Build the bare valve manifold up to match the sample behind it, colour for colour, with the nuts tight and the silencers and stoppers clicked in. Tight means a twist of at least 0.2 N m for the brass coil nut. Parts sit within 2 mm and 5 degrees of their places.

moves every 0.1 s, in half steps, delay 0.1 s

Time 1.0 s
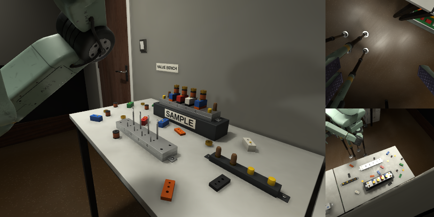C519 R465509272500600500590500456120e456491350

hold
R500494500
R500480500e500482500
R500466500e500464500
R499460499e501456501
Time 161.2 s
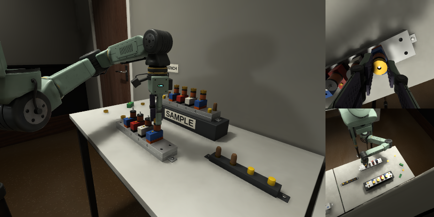C519 R495553381500600500503500400024e426513435

R499498502500572500509
R502498501500528500500
R500498500
R500500500500492500500
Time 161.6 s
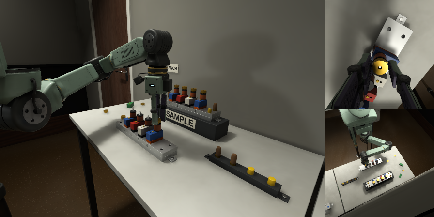C519 R496553381500600500460500408033e428517435

R500500500500450500500
R500500500500406500500e479456493
R500500500500384500500
R500498500500380500500
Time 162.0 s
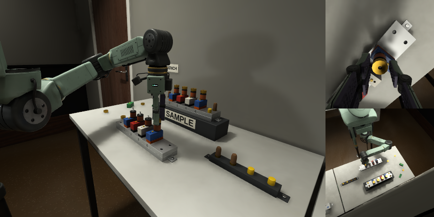C519 R495553381500600500504500400033e425510434

R500498500500378500500
R500500500498380499500e485466490
R500500500498380499500e489480494
R500500500500378500500e497498500
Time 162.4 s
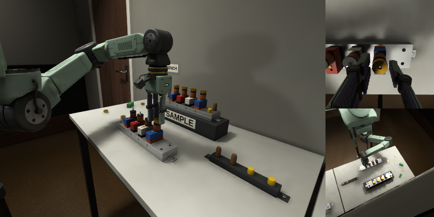C519 R495553381500600500580500440033e422502432

R500500500500380500500e503506503
R500500500500380500500e502502501
R500500500500378500500e500500500
R500500500500378500500e497494497
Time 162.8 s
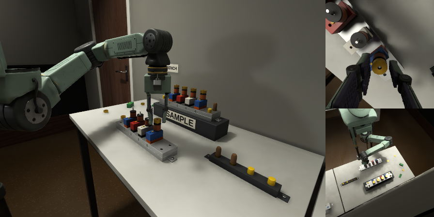C519 R495553381500600500597500522033e422502432

R500500500500378500500e500500500
R500500500500378500500e503508503
R500500500500378500500e500502500
R500500500500378500500e500502500
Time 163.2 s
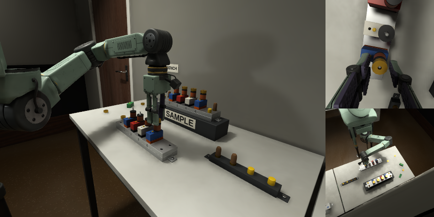C519 R496553381500600500545500589033e422502432

R500500500500378500500e498494499
R500502500500382500500e500498500
R500500500500380500500e500500500
R500500500500378500500e500500500
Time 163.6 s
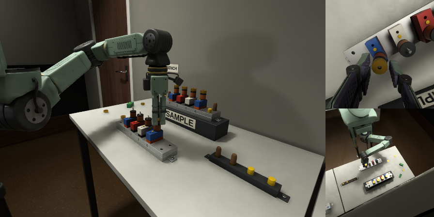C519 R496553381500600500459500591033e422502432

R500498500500378500500e503504500
R500500500500378500500e500500500
R500500500500380500500e500500500
R500500500500382500500e500500500
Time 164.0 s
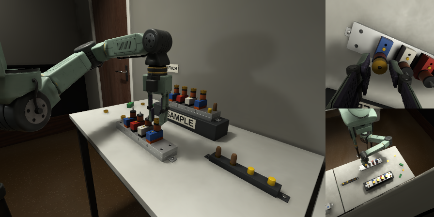C519 R496553381500600500404500527033e422502432

R500500500499378502500e497494497
R500500500499386502480
R500500500500426500500
hold
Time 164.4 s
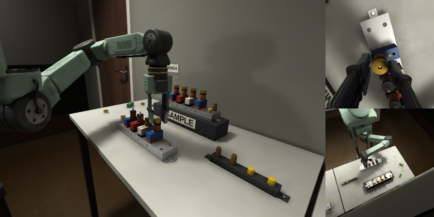C519 R496553381500600499415500447029e420498430

R502500501500496500500e502502501
Re503506503
hold
hold
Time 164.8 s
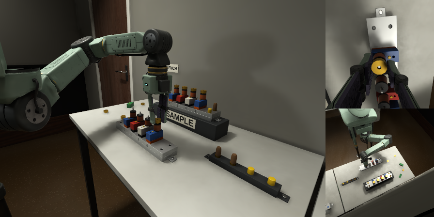C519 R495553381500600499418500443024e420498431

hold
R502500501500550500500
R502500501500598500500
R502500501500620500500e523558519
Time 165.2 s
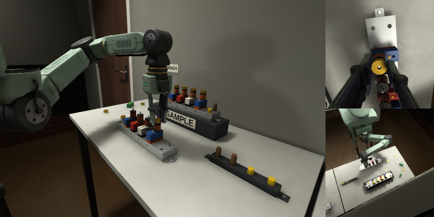C519 R495553381500600499407499463024e422502432

R502498501498622499500
R502498501498624499500e515540510
R502498501498622499500e507520504
R501498498498622499500e500500500
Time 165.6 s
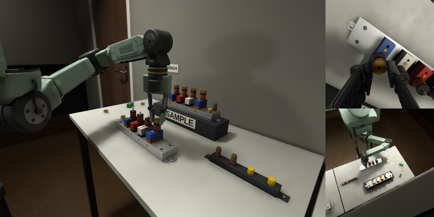C519 R496553381499600499412500548024e425510434

R501498498498620499500e503502500
R500498500498622499500e497496500
R500498500498620499500e497500500
R498498499498622499500e497500500
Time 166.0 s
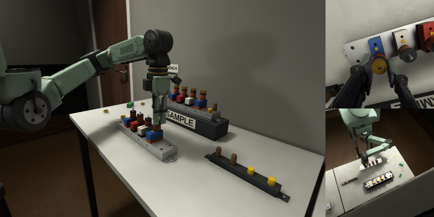C519 R496553381499600500482500598024e425510434

R498498499498620499500e502508501
R498498499498622499500e499504502
R498498499500622500500e498496499
R498498499500620500500e503502500
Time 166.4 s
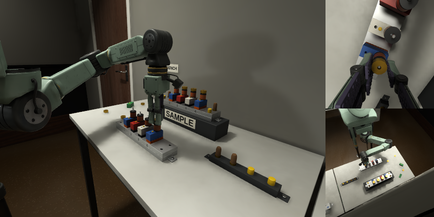C519 R496553381500600500564500577024e425510434

R500498500500620500500e498496499
R499498502500622500500e500500500
R499498502500620500500e498496499
R499498502500622500500e498496499
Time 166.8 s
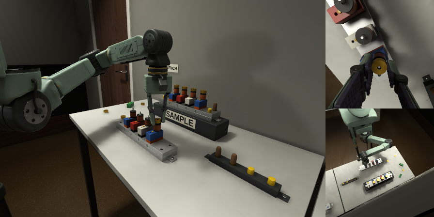C519 R496553381500600500600500499024e425510434

R499498502500620500500e500500500
R499498502500622500500e502504501
R499498502500622500500e502504501
R499498502500622500500e498496499
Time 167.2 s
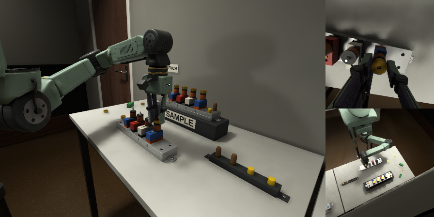C519 R495553381500600500563500423024e425511435

R500498503501620498500e503504500
R503498503501624498500
R502498501501616498500e515530504
R502498501500574500500e504508501
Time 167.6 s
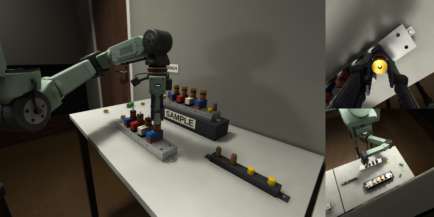C519 R495553381500600500483500401025e427514435

R500498503500532500500
R500498503
hold
R500498503500502500515
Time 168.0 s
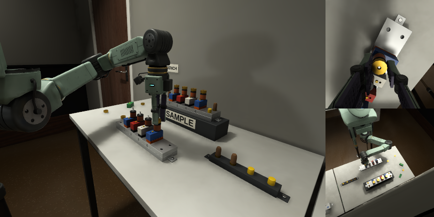C519 R496553381500600499461499408024e427514435

R500498503500502500510
hold
hold
hold
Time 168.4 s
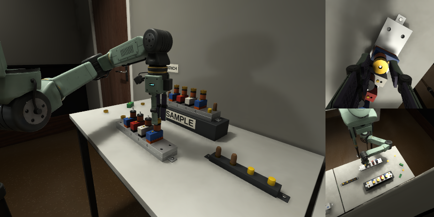C519 R496553381500600499460499408034e427514435

hold
R497482503500494500506
R491462511500486500500
R480452530500462500500
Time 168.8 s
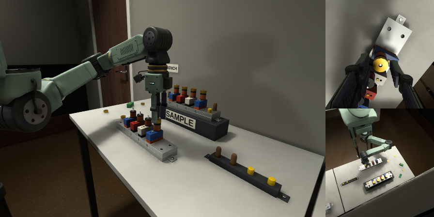C519 R495549382500600499464499407040e425512435

R468454551500438500500
R455468570502416501500
R449486577502406501500e401468501
R447502583500400500500e396476497
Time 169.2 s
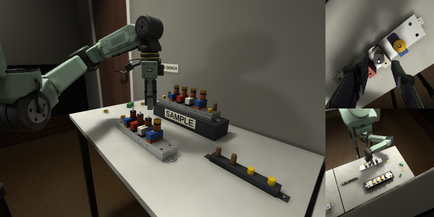C519 R486542395501600500520500402040e409506435

R445510585500398500500e397482493
R444518586500398500500e399486487
R443522585500398500500e406488482
R443528585499398502500e411488478
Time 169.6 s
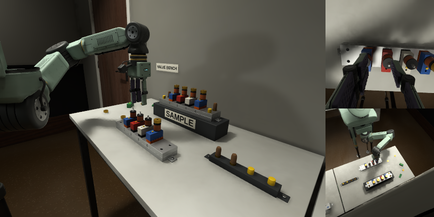C519 R474546413501600500581499442040e387503433

R444534583500398503500
R446538580502400501500
R445544582503398500500e436514483
R445546582500398500500e444530490
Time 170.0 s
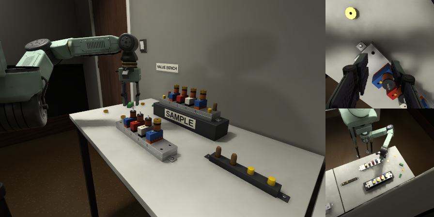C519 R462554430500600500599500512040e372502428

R447550583500400500500e451524488
R449550577502408501500
R457550568502420501500
R469546547502442501500
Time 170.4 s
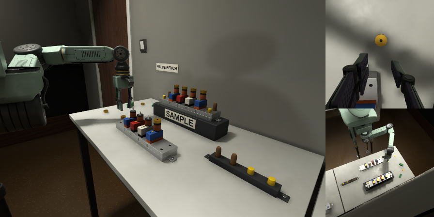C519 R451565446500600499570501572040e363506425

R481542529502464501500
R493530512503486500500
R499518504
R500508500500500500500
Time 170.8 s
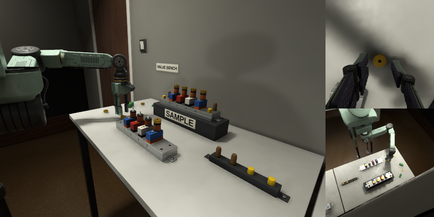C519 R449571450499600500557500582040e362508425

hold
hold
R500516497
R500530497
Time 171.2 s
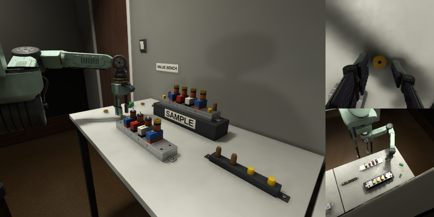C519 R448573450499600500557500582040e362509425

R500532500
R500520500
hold
R500502500
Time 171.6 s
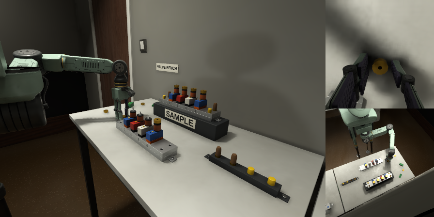C519 R448578450499600500557501582040e362511426

hold
R500500500500500500473
hold
hold
hold
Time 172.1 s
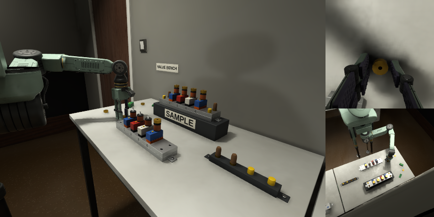C519 R448578450499600500557501582030e362511426

hold
hold
hold
hold
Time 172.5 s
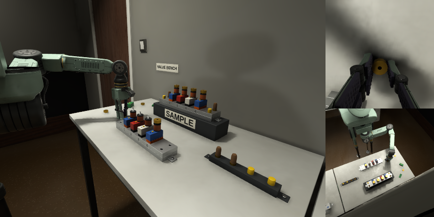C519 R448578450499600500557501582024e362511426

hold
hold
R503476497500498500500
R506452489500492500500
